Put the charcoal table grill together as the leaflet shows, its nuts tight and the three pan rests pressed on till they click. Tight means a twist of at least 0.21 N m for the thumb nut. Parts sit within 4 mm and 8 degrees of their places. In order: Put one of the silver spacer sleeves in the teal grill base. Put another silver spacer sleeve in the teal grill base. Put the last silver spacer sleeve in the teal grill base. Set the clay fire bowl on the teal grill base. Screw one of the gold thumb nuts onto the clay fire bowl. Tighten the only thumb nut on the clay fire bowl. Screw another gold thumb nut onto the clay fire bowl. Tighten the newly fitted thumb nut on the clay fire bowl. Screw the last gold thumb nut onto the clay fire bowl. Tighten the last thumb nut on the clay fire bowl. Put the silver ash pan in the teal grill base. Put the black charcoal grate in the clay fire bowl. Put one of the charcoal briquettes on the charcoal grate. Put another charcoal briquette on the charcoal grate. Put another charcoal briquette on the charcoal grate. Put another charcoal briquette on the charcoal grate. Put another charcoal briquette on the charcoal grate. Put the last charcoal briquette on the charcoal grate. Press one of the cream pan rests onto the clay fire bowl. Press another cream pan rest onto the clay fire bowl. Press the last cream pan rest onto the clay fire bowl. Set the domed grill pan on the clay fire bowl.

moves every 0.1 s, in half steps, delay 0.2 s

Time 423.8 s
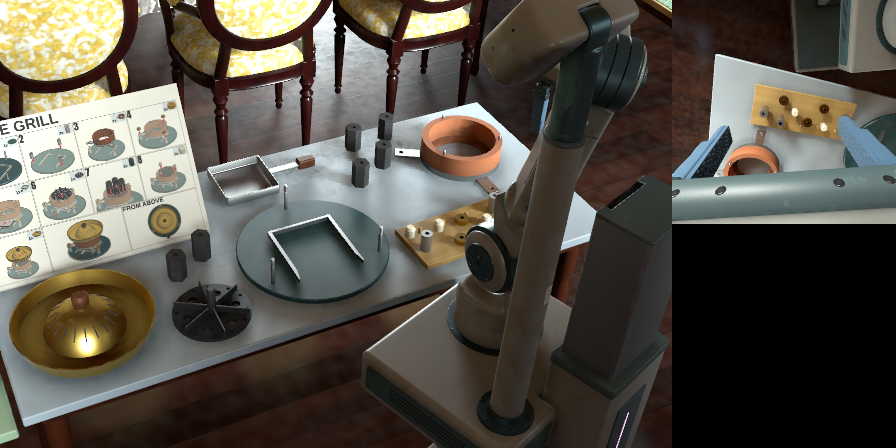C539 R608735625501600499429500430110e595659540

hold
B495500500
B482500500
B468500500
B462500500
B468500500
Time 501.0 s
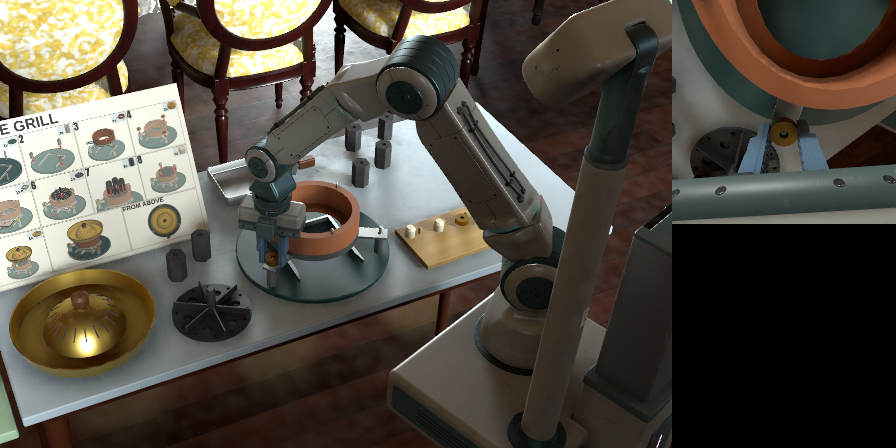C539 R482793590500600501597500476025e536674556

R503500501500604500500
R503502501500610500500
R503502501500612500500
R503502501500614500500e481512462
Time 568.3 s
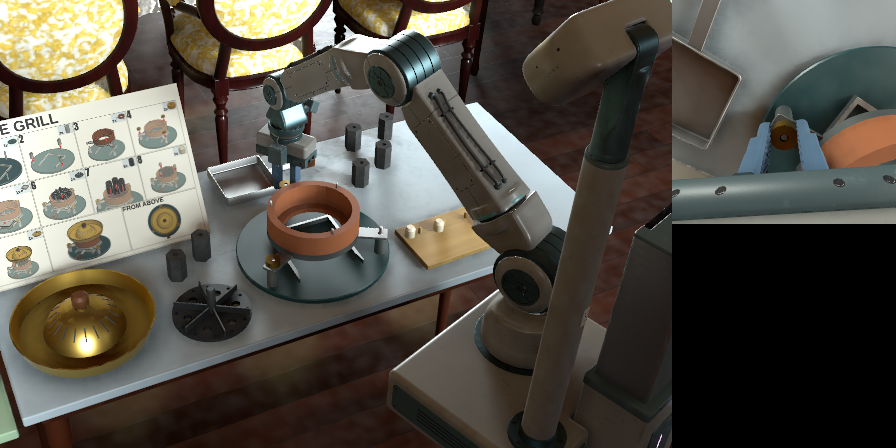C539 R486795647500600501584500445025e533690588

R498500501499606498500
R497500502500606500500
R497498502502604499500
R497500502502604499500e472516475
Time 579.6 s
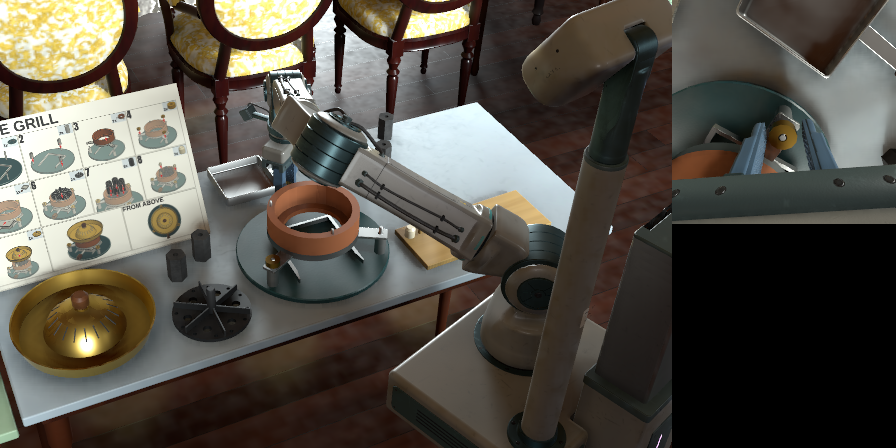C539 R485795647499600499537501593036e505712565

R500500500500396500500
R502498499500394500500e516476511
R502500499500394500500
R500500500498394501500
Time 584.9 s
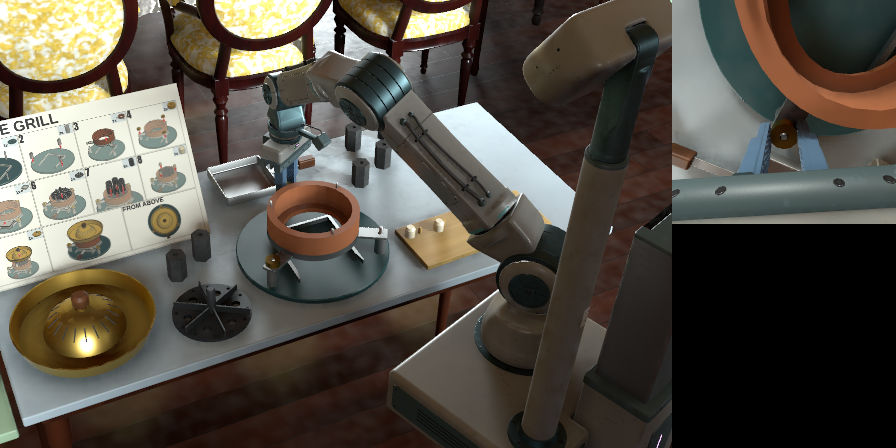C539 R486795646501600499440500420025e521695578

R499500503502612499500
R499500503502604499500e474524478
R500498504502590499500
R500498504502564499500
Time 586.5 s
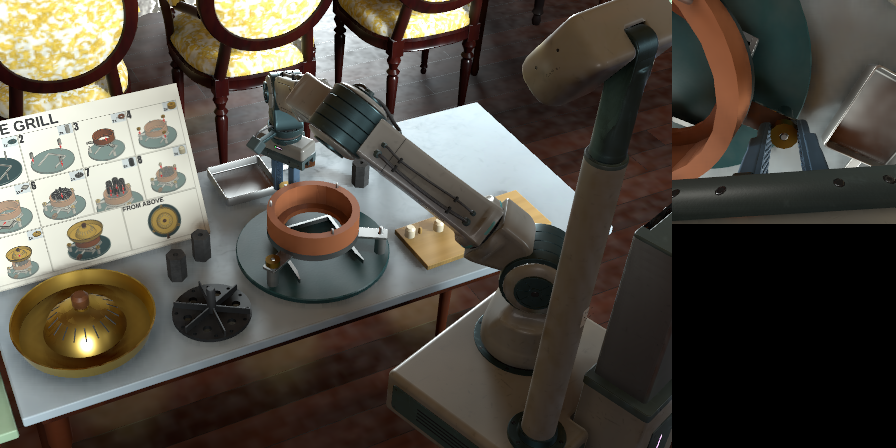C539 R485795646499600498416500555026e512703570

R502498503502536499500e489514493
R501498502500534500500
R501498502500522500500
hold
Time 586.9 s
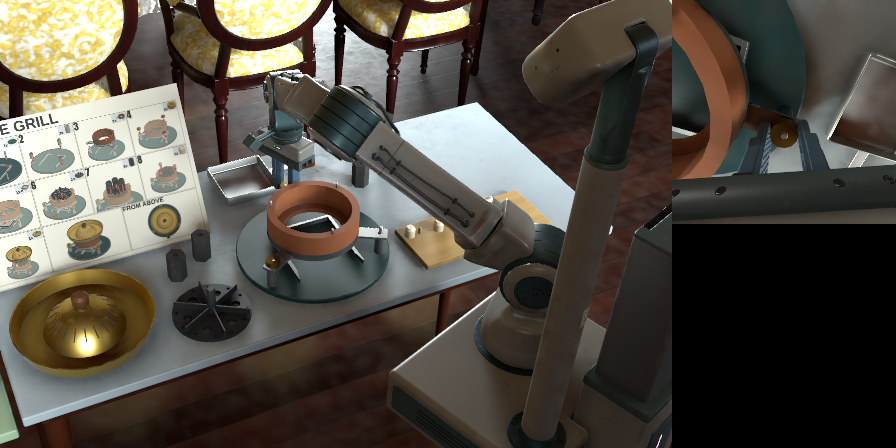C539 R485795646500600499426500567027e511704569

hold
R498498501500502500515
R498498501500502500511
hold
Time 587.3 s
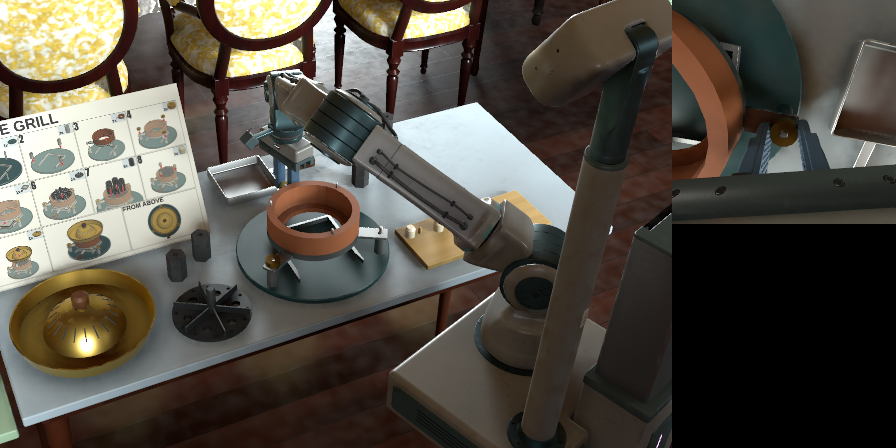C539 R485795646499600499432500574027e511705568

hold
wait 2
R502490499
R502476499
R500452500
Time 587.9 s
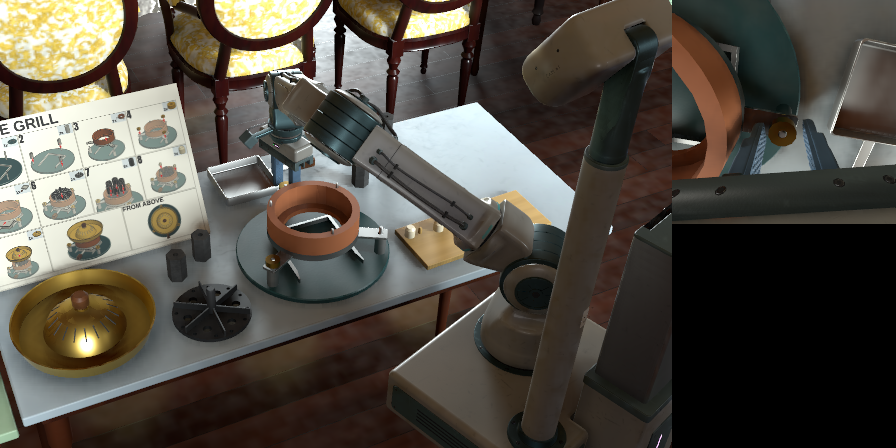C539 R485795646499600499433500574038e511705568

R501430502500498500500
R514414500500486500500
R532412499500474500500e530450488
R562440497500468500500
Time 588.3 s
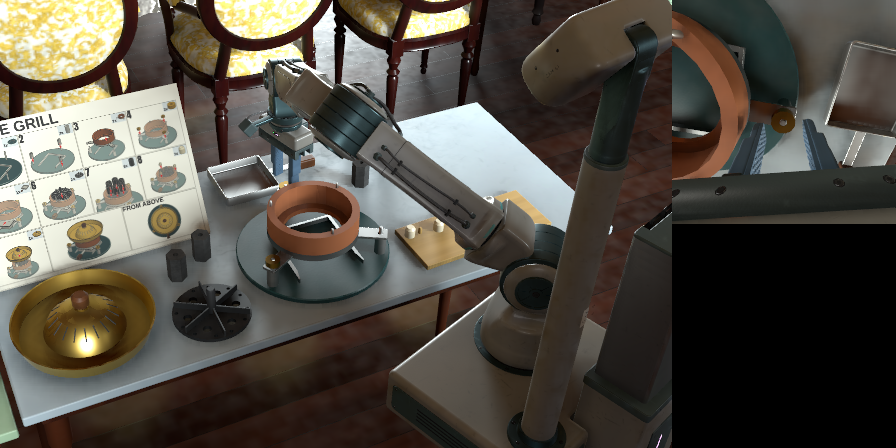C539 R485786646499600499433500574038e513701567

R587472492499466498504
R602496490499464498500
R607502489500464500500
R607504489500466500500
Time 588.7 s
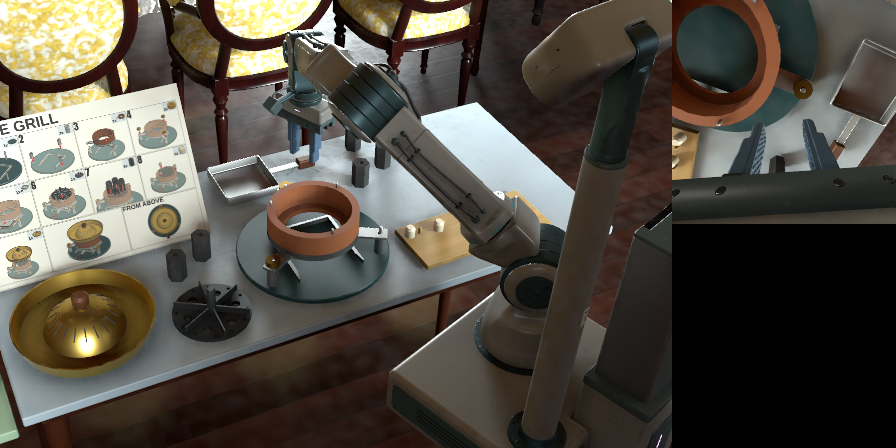C539 R497773645500600499419500558041e520689565

R608504491499466498500
R605506490499466498500e550464504
R604508489500466500500
R605506490500466500500
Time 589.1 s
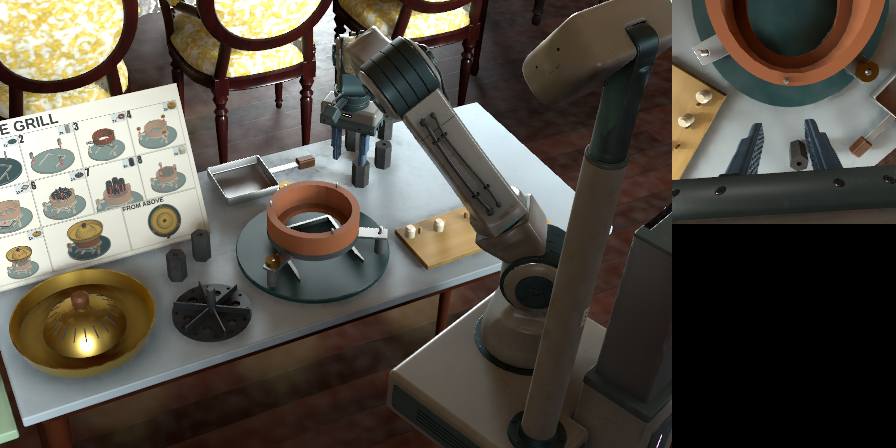C539 R519774643500600499407500536042e532679565

R605504490499464498500
R603502491499464498500
R603502491500466500500e551476510
R604504493500466500500
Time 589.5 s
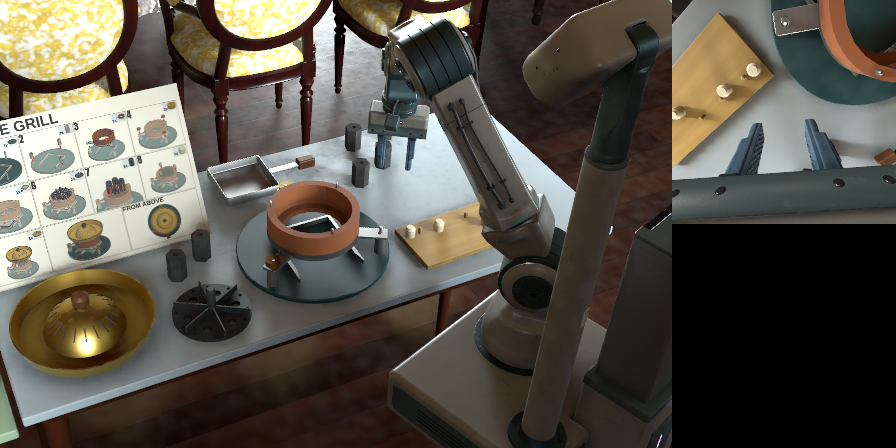C539 R541775641500600499401500511042e544671566

R604506493499466498500
R604504493499466498500
R606504492500466500500
R605512490502466499500
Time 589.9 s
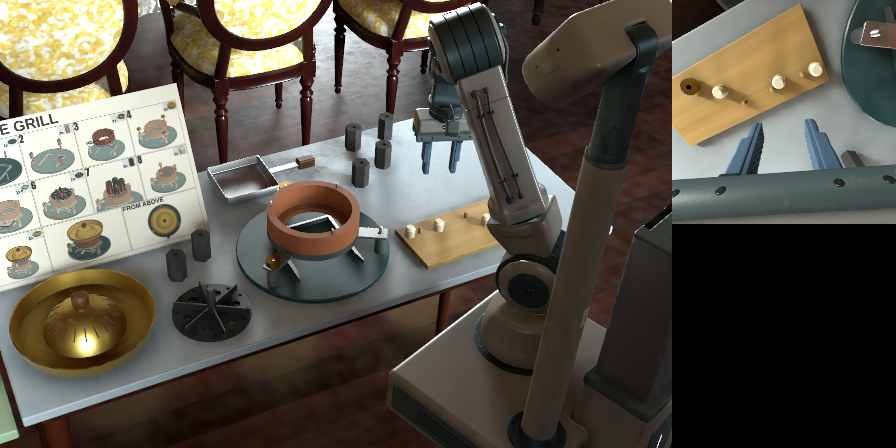C539 R563776639500600498401500486042e555667569

R600524489502466499500
R585546489499466498500
R570566491499466498500
R553578495500474500500
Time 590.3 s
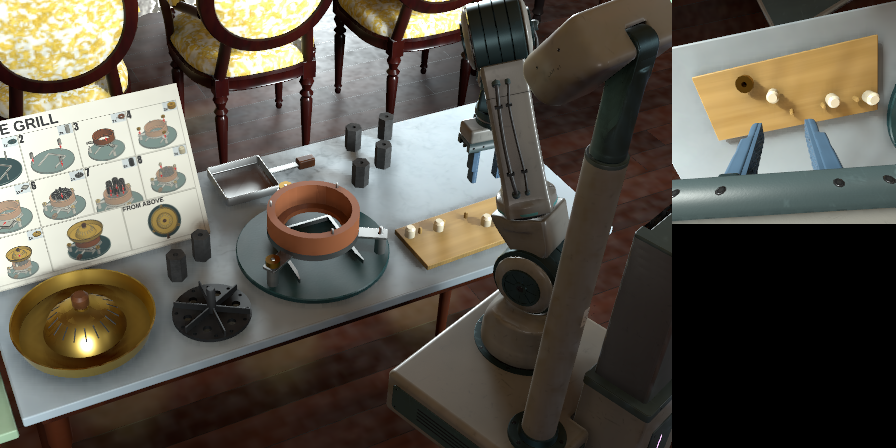C539 R584779637501600499408500462042e565664572

R540572496500484500500
R527554497500492500500
R516532499
R509514499
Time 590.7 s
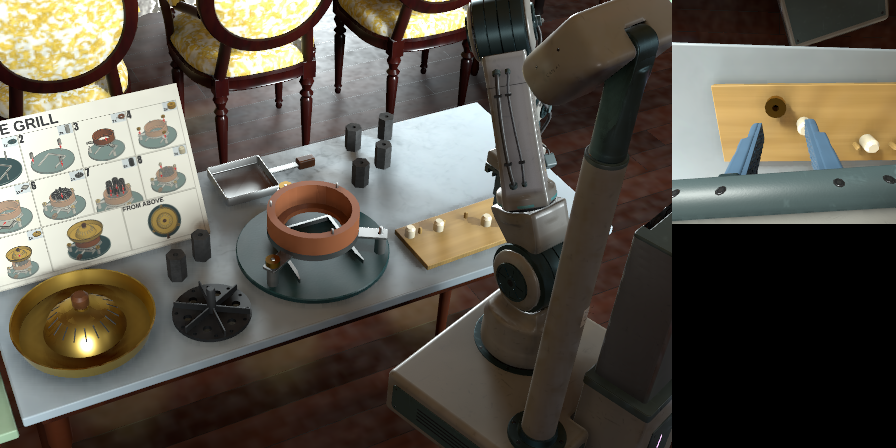C539 R597793636501600498416500445042e569669585

Re492504503
hold
hold
R500504500
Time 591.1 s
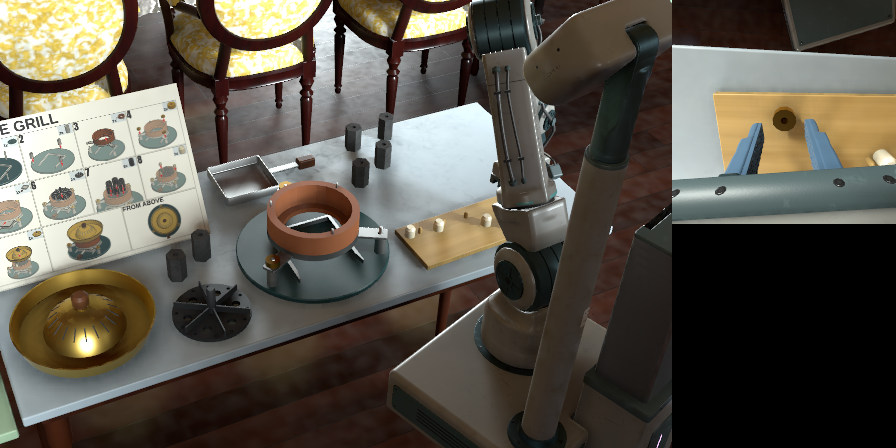C539 R599798636501600499417500444042e569671589

R500510500
R500518500
R500524500502500499500
R500526500
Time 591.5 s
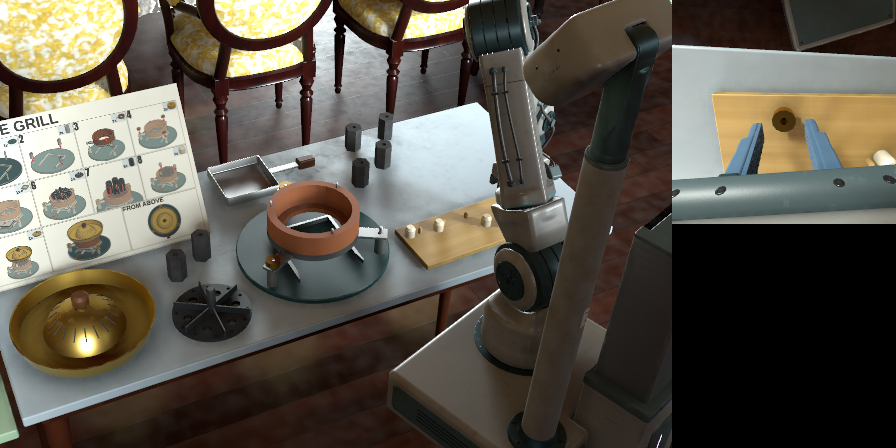C539 R599799636501600499417500444042e569672590

R499524498
R500518500
R500512500
R500506500
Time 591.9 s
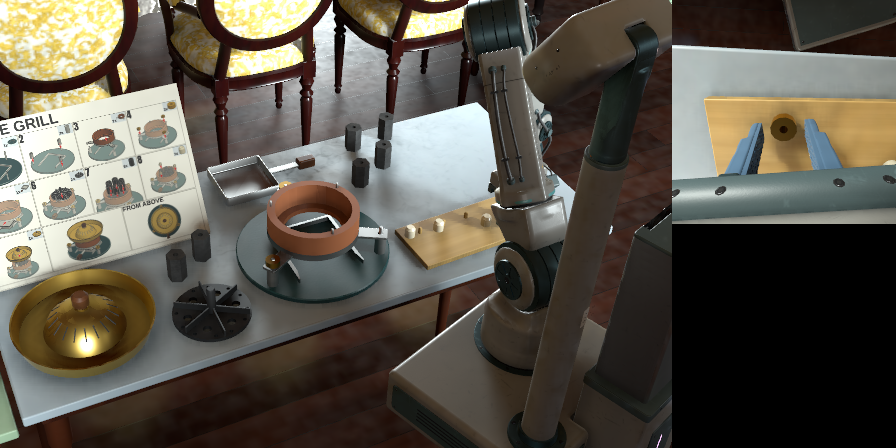C539 R599804636501600499417501444042e569674594

hold
hold
R500500500500500500460
R500500500500500500460
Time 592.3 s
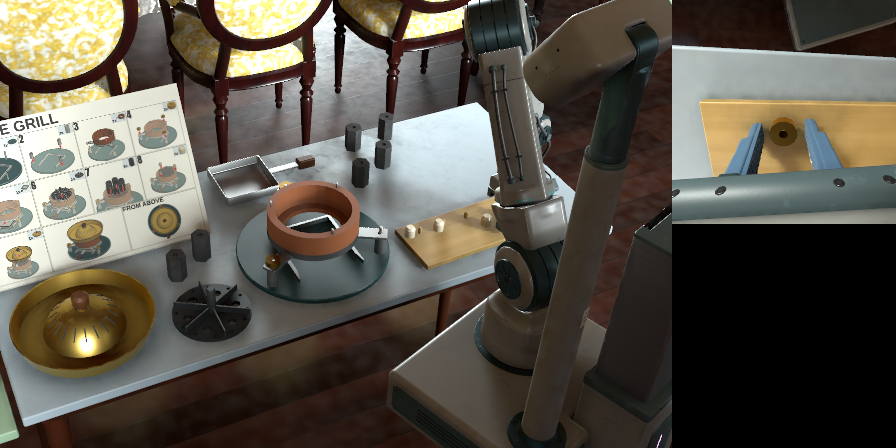C539 R599805636501600499417501444042e569675595

R500500500500500500460
hold
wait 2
R500494500
R500486500
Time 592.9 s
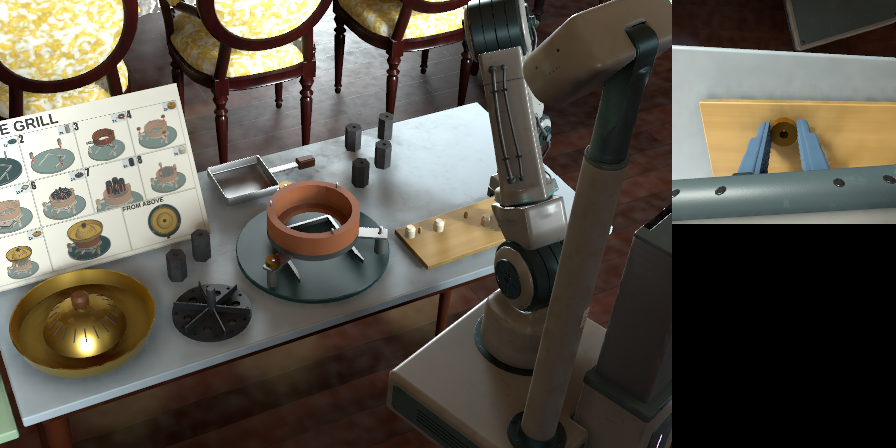C539 R599806636501600499417501444026e569675595

R500472500
R500460500500496500500
R502450499500484500500
R503446498500470500500
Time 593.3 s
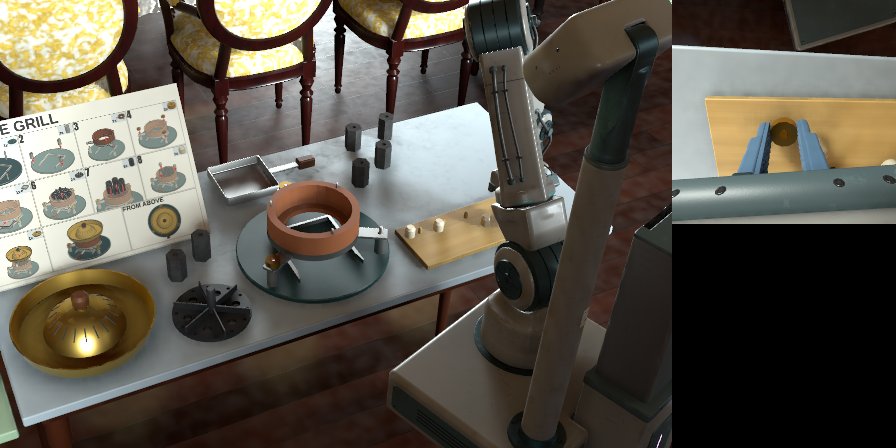C539 R599802636501600499417501444026e569673593

R501444497500462500500
R496444498500462500500
R485448495500462500500
R476456492500462500500
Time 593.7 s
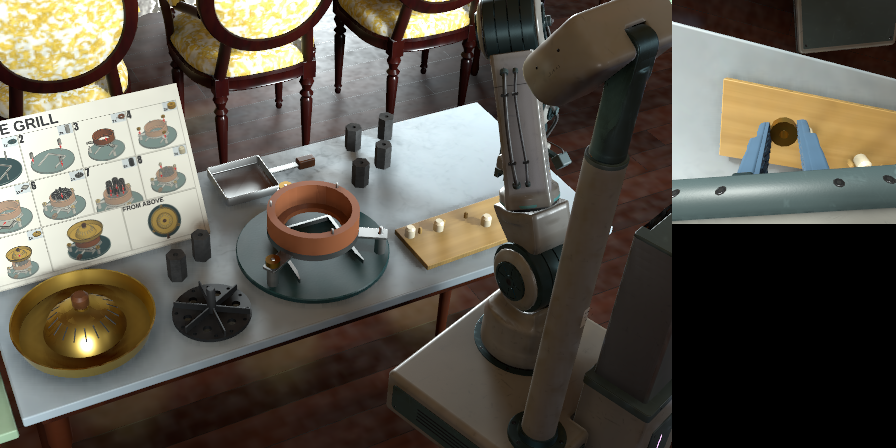C539 R599792635501600500429501430026e572667583

R461470487500462500500
R452484483498462501500
R446496482498460501500
R444500483500462500500
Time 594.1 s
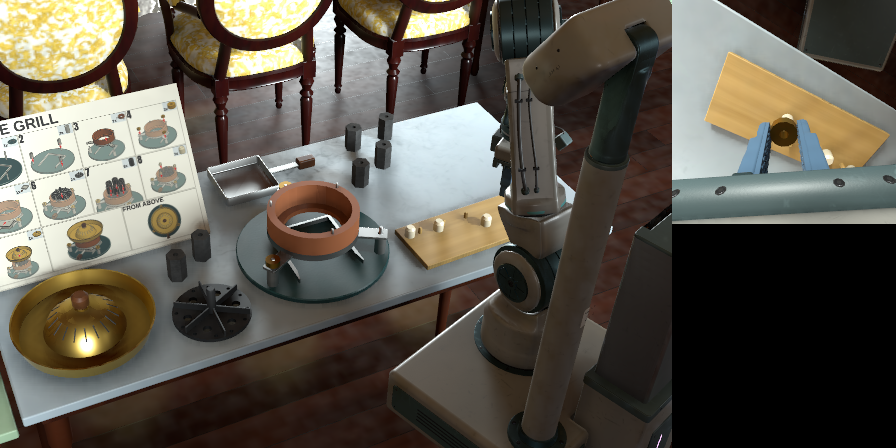C539 R593782633501600501453501412026e575663573

R444502483500462500500
R443502484500462500500
R444500486500462500500
R444498486500462500500
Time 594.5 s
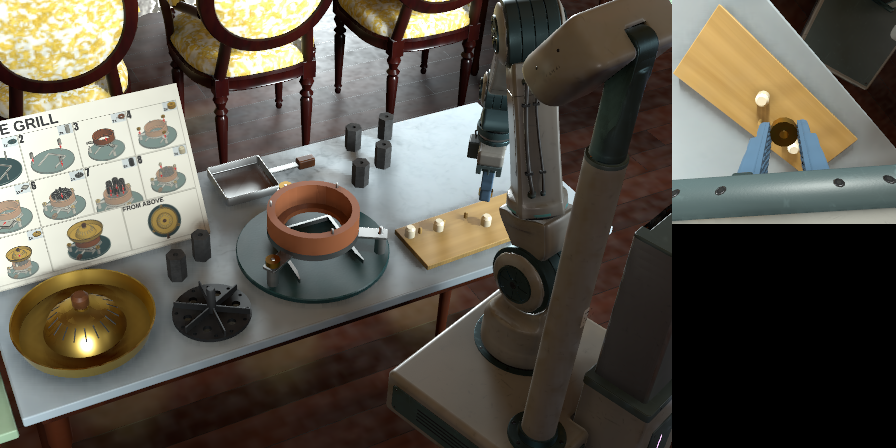C539 R581782630501600500480501402026e575661568

R444498483500462500500
R446498482500462500500
R446498482499460503500
R446500482499460503500
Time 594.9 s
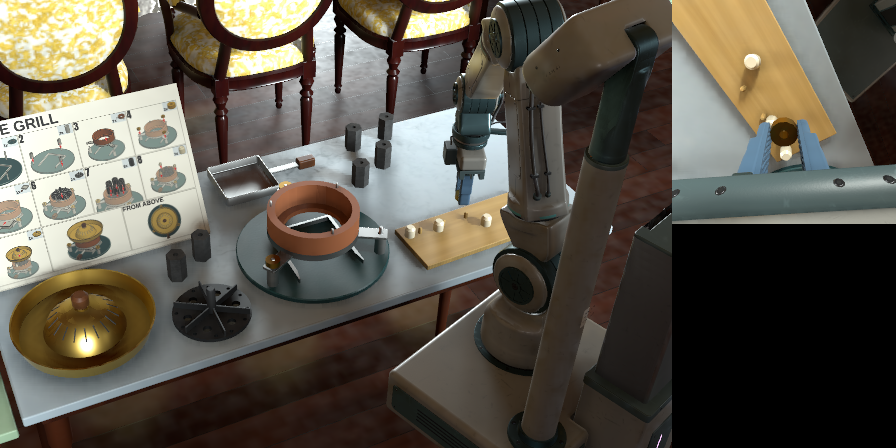C539 R570782627501600501508501400026e575661566

R446500482500462500500
R443498481500462500500
R444498483500462500500
R445500485500462500500
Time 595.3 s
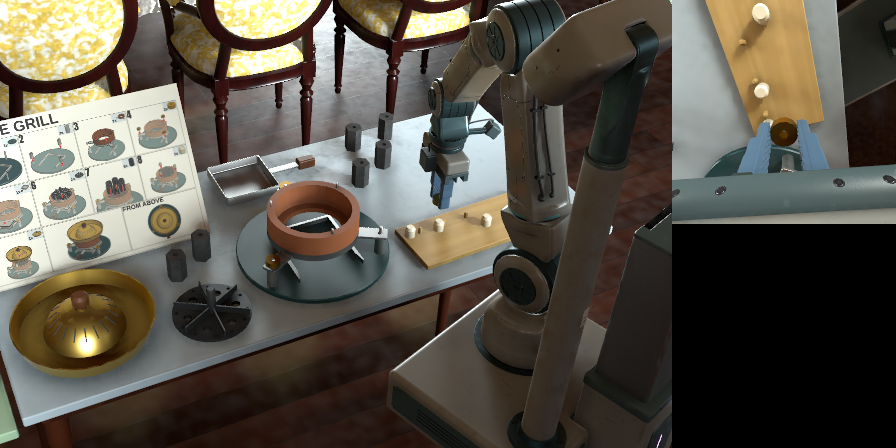C539 R558782623501600501535501406026e574660564

R445502485500462500500e479502497
R444500483500462500500
R444500483500462500500
R447500484500462500500
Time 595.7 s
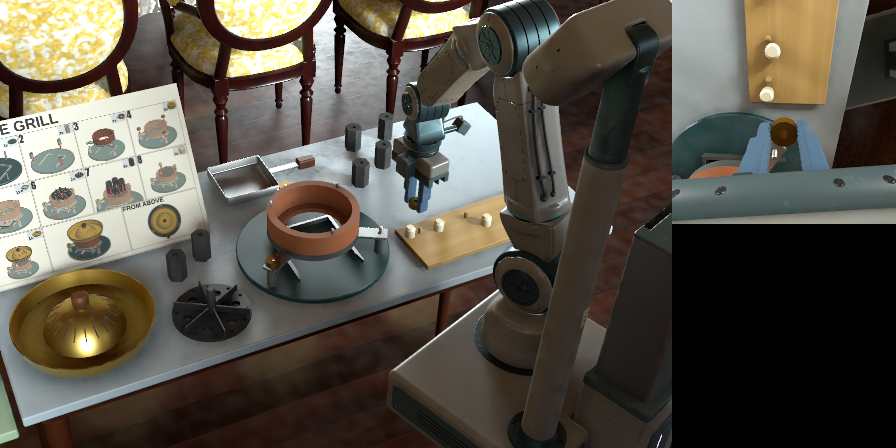C539 R547782620501600501560501420026e571661563

R447502484498462501500
R450506484499462503500
R465520489501470502500
R482532495500478500500
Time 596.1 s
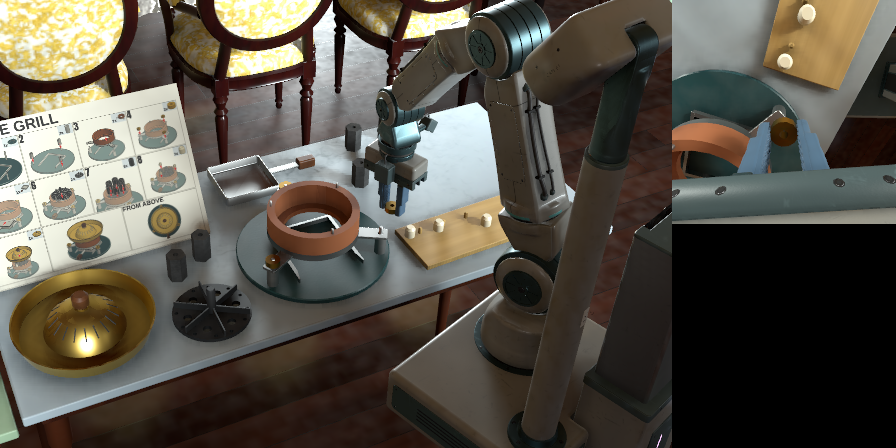C539 R535782616500600501580500439026e567661563

R496530498500488500500
R501520502
hold
R500502500500500500500
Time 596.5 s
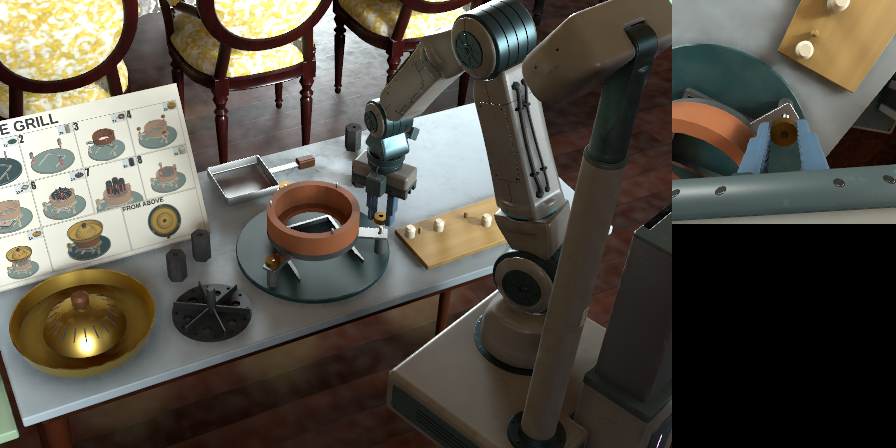C539 R532788615500600501587500451026e563663565

hold
hold
R502502499
R501504497
R501506497
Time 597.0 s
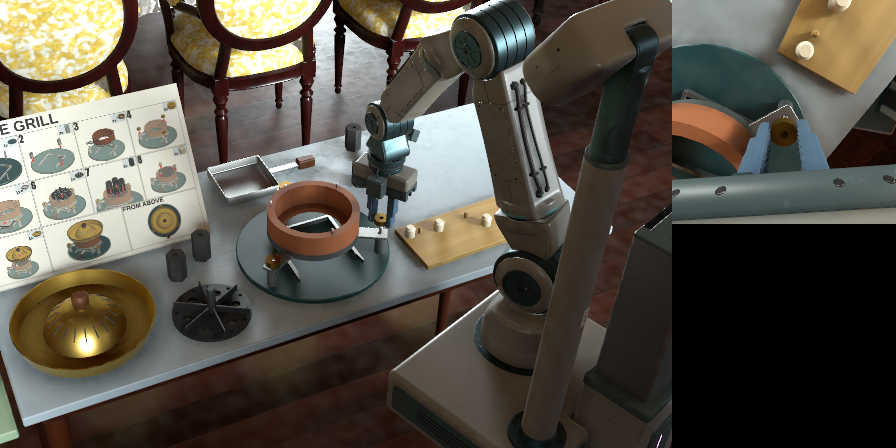C539 R532789615500600501587501451026e562663566

R502508499
R502508499
R500508500
R498508501
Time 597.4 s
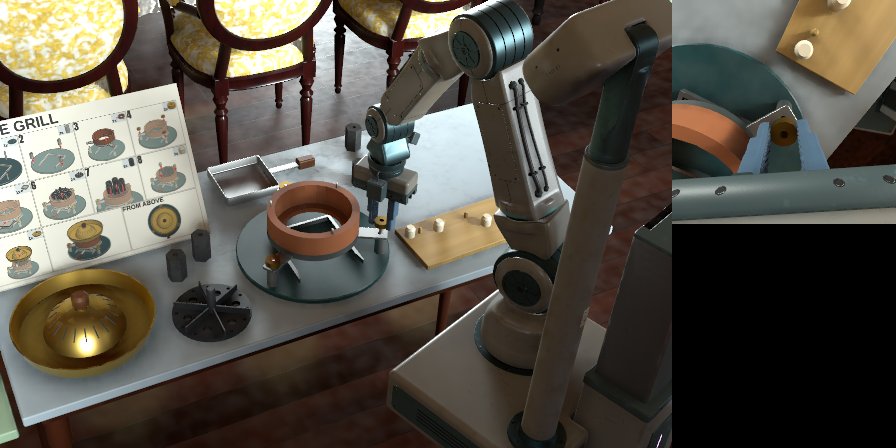C539 R532790615500600501587501451026e562664567

R500512500
R500512500
R500510500
R500506500
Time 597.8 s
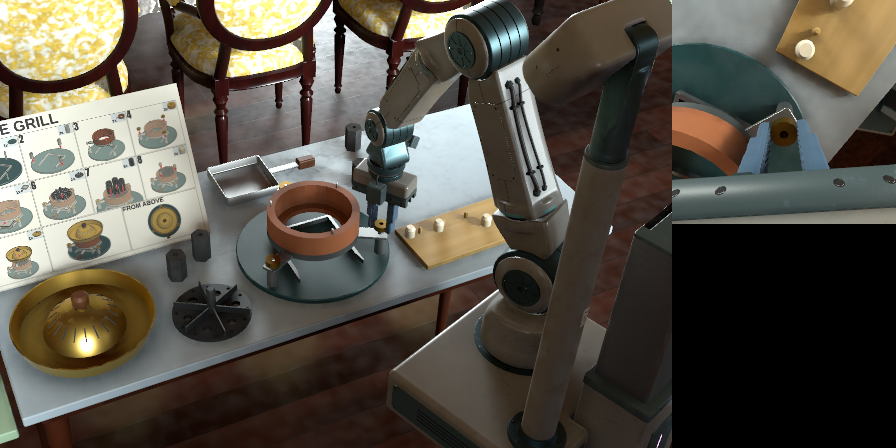C539 R532792615500600501587501451026e560664568

hold
hold
R501502502500530500500
R501502502500564500500
R501504502500590500500e477504486
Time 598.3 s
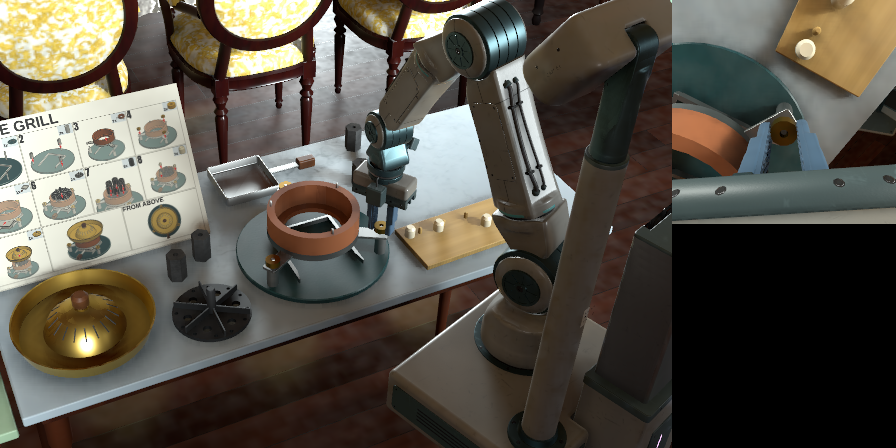C539 R532793615500600501587501451025e560665568

R503504501500604500500
R501504502500612500500
R500504500500614500500
R500504500500612500500
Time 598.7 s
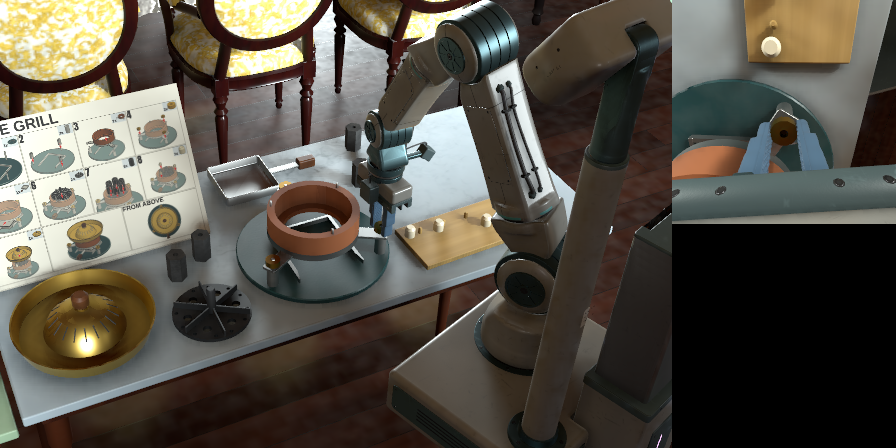C539 R532793615500600501547501412025e556665566

R500504500500612500500e469510481
R502504499500612500500
R502504499498614501500
R502504499498614501500e466512479
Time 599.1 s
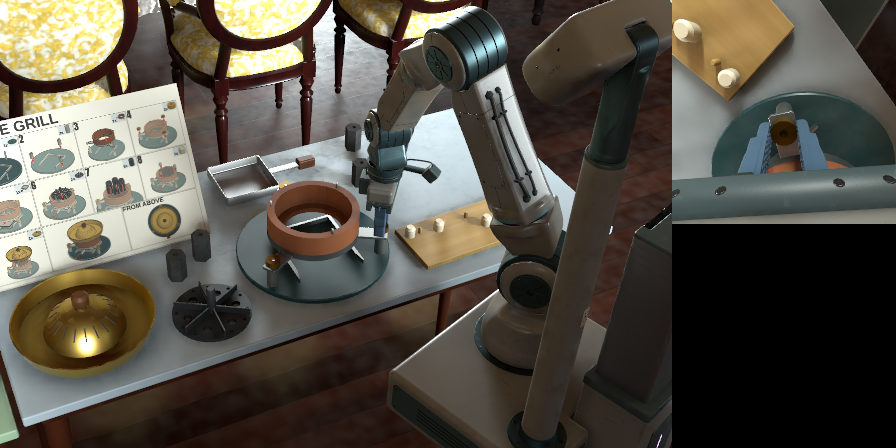C539 R532793615501600500469501405025e551667562

R502504499500612500500
R499504498500612500500
R499504498500614500500
R499504498500614500500e457522473
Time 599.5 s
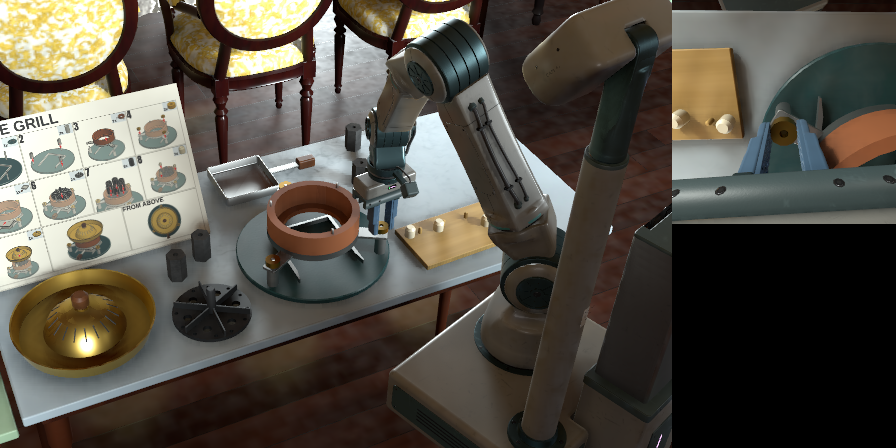C539 R532793615501600500410500456025e545669558

R499504498498612501500
R499504498500612500500
R499504498500612500500e453532471
R499504498500612500500
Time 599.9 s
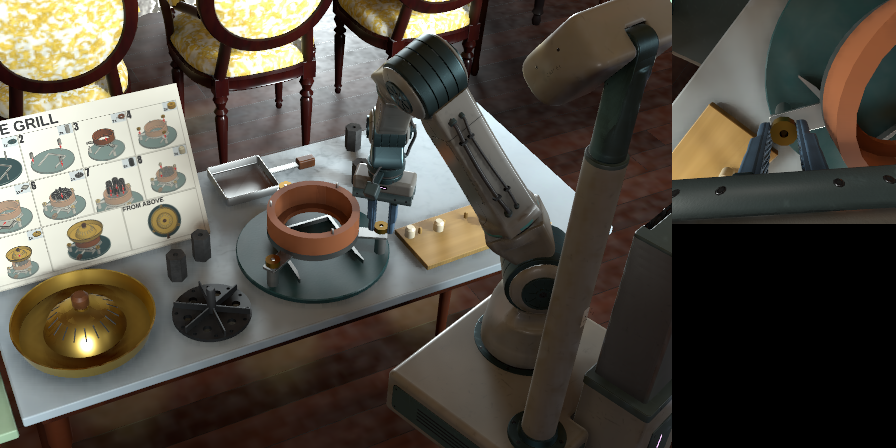C539 R532793615500600499406500535025e537673553

R499504498500612500500
R497504499500614500500e450540473
R497504499500614500500
R497504499500612500500
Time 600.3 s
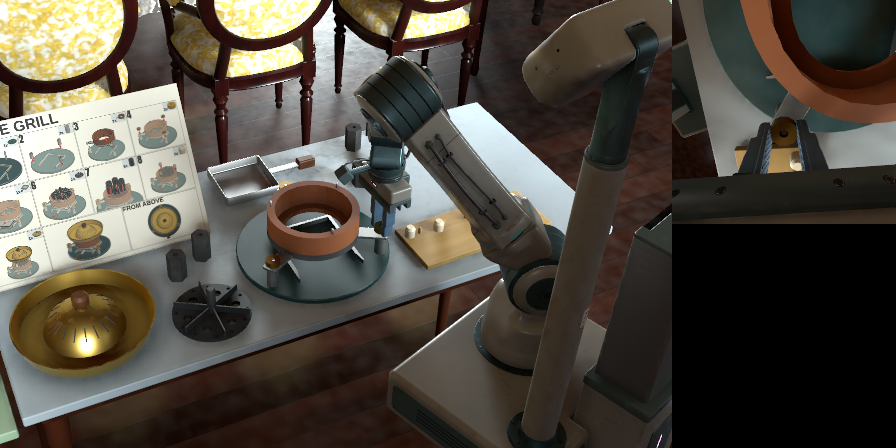C539 R532793615499600499450500587025e528679547

R497504499501610502500e456548476
R497504499501600502500
R497504499500582500500
R498504501500548500500
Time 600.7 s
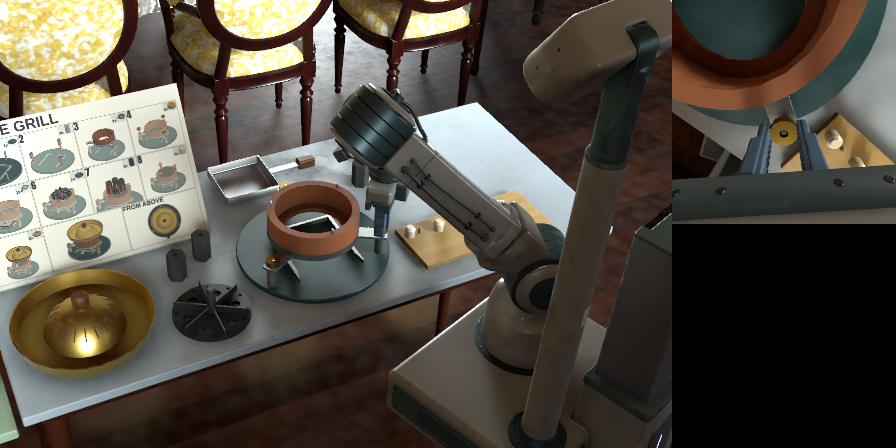C539 R532793615499600500537500593025e519688542

R498504501500520500500
hold
hold
R498504501500500500514
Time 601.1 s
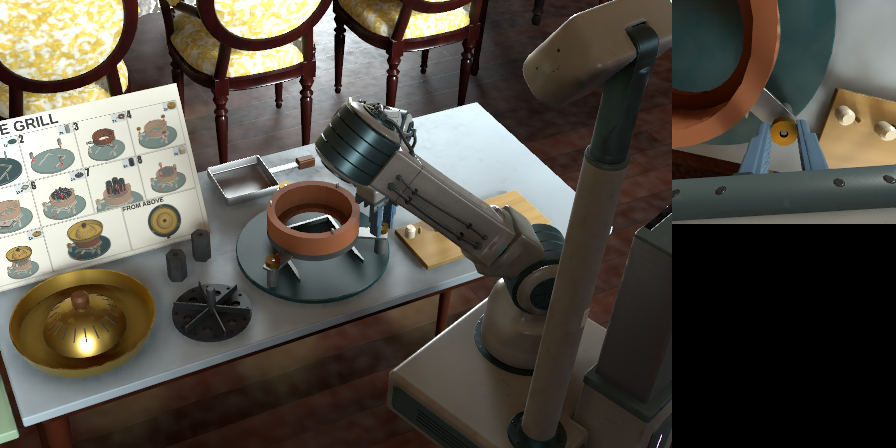C539 R532793615499600500569500572025e515692540

R498504501500500500511
hold
R500500500
R500500500500494500500
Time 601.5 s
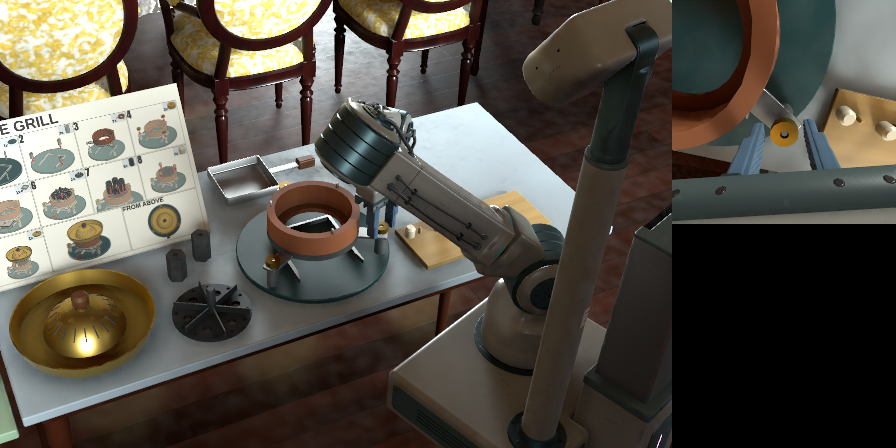C539 R532794615499600500570500572036e515693540

R500500500500470500500
R500498500500442500500
R502498499500416500500e527468513
R500498500500402500500
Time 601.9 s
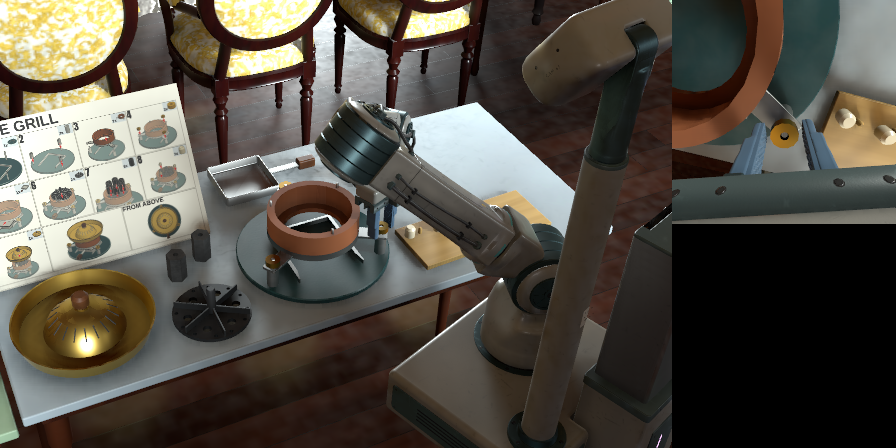C539 R532794615499600500567500574036e515692540

R500500500500396500500
R500500500500394500500e541460524
R500500500500394500500
R500498500500394500500
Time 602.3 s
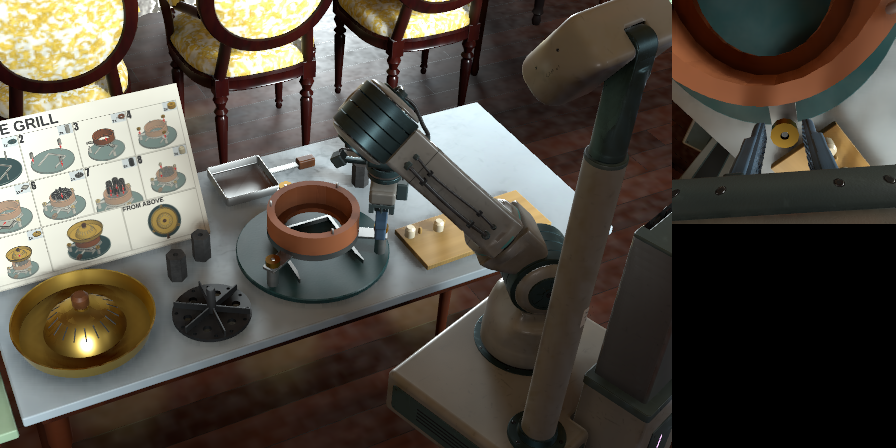C539 R532794615499600500502500600036e522684544

R501498502500394500500e542468525
R501498502500396500500
R500500500500396500500
R500500500500394500500
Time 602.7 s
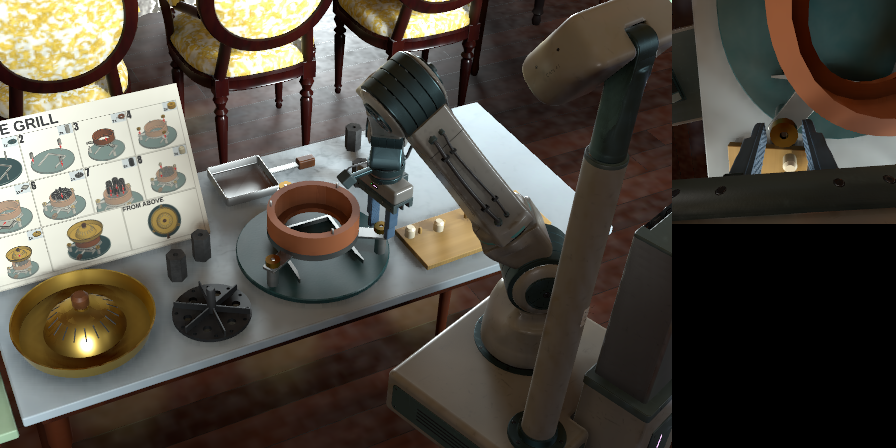C539 R532794615499600499440500580036e531676549

R502500499500394500500e535480525
R500500500500394500500
R500500500500394500500
R500500500500396500500
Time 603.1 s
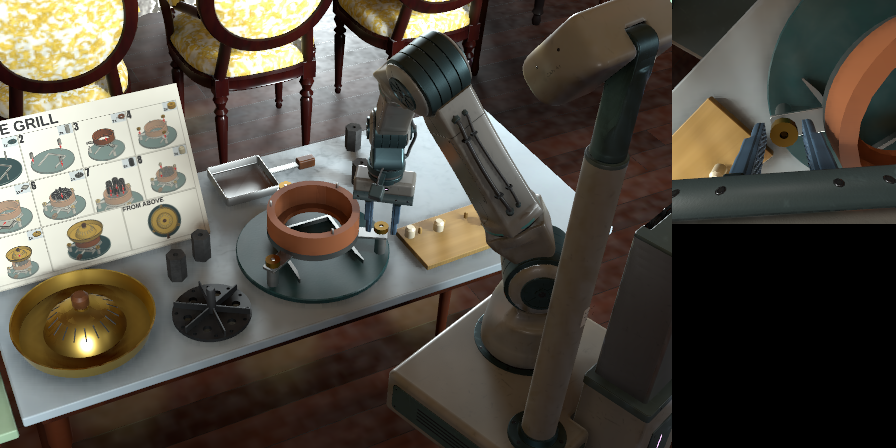C539 R532794615500600499400500506036e540671555

R500500500500396500500
R500500500500394500500e525492517
R500500500500394500500
R500500500500396500500
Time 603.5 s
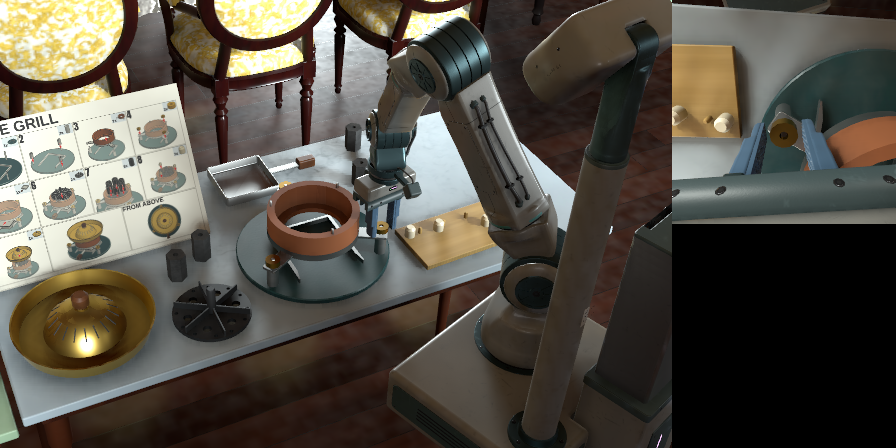C539 R532794614501600500423500436036e547668560

R500498500500396500500
R500500500500394500500
R500500500502394499500
R500500500502394499500
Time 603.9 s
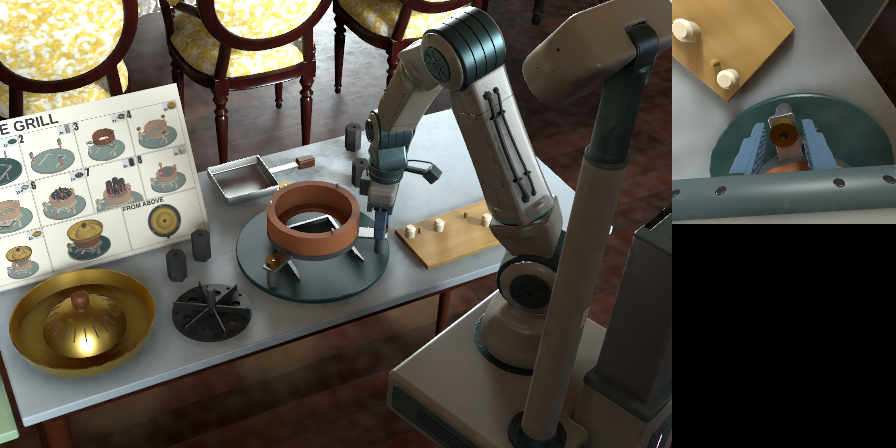C539 R532794615501600500489500401036e552666564

R500500500500394500500
R500500500500396500500e515498512
R500500500500396500500
R499500498500396500500
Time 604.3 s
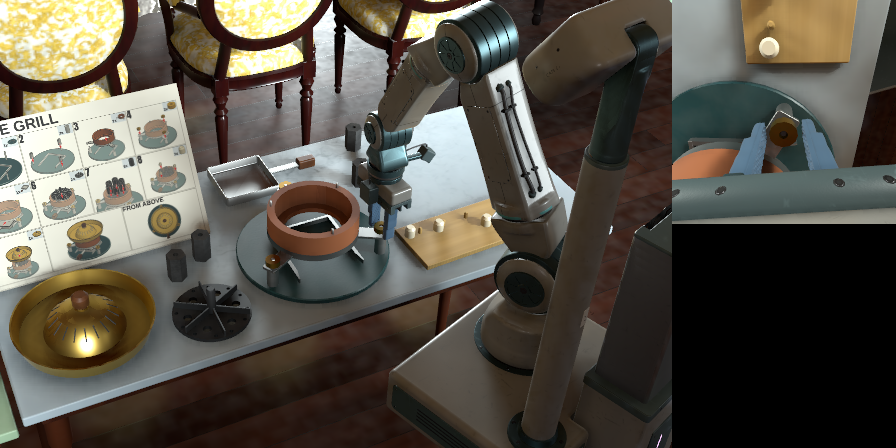C539 R532794615501600501554501416036e557665567

R501500502500406500500
R501500502500424500500
R500500500500456500500
R499500498500484500500
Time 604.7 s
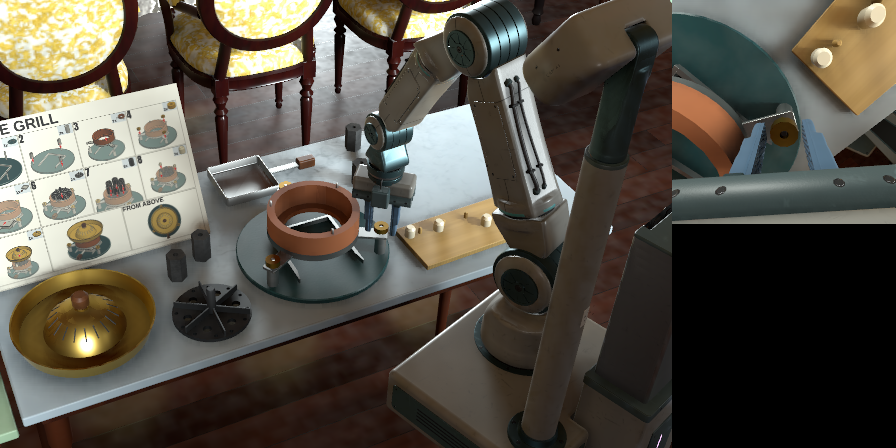C539 R532794615500600501598500482036e561665570

hold
hold
R500500500500500500464
hold
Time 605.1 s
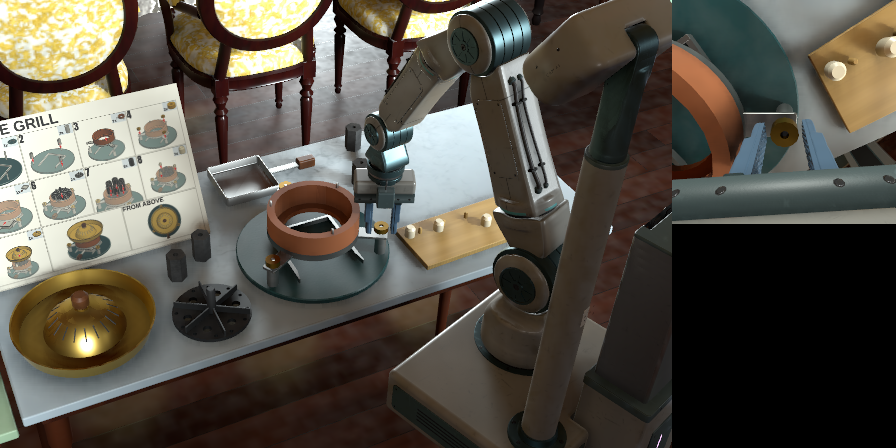C539 R532794615500600501600500502036e562665571

hold
hold
R498500501500506500500
R498498501500530500500
R498498501500560500500
